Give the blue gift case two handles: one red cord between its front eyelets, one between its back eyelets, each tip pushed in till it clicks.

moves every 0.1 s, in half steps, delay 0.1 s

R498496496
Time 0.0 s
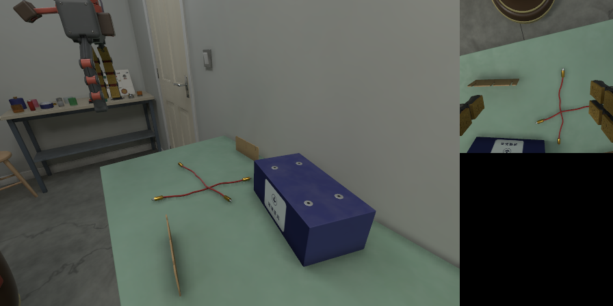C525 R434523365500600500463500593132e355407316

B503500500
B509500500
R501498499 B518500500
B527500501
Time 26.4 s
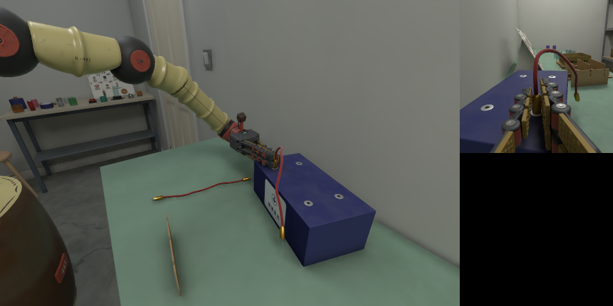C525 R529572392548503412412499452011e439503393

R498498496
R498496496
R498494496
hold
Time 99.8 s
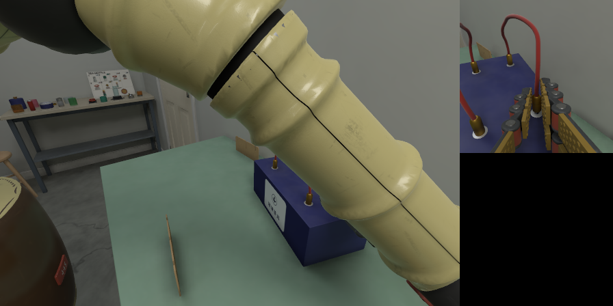C525 R560570350512530595599498488011e470485298

hold
R496504502
hold
R496504502
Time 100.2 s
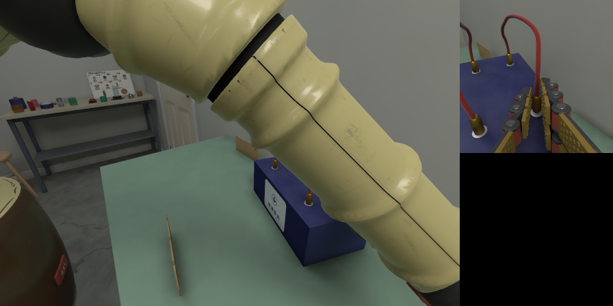C525 R560570350512530595599498488011e470486298

hold
R497506503
hold
R496506502
R496506502
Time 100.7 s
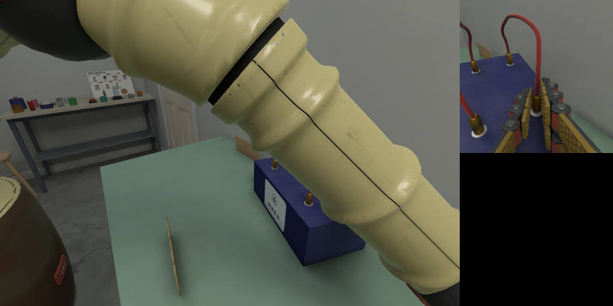C525 R560571350512529595599498488011e470487298

R496508502
hold
R496508502
hold
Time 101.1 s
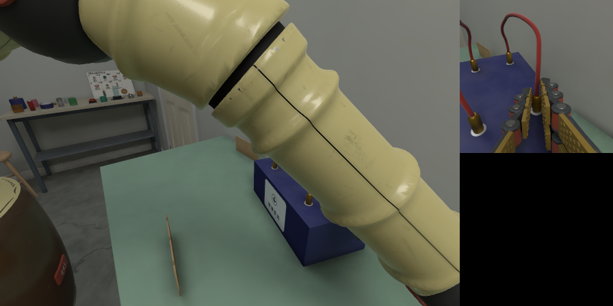C525 R560571350512530595599498488011e470487298

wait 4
R496500502
R496498502
R496496502
R496494502
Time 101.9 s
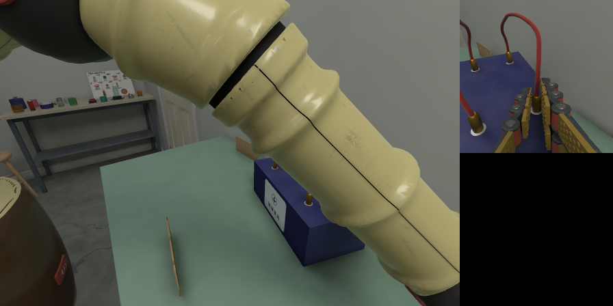C525 R560571350512530595599498488011e470487298

hold
R496492502
hold
hold
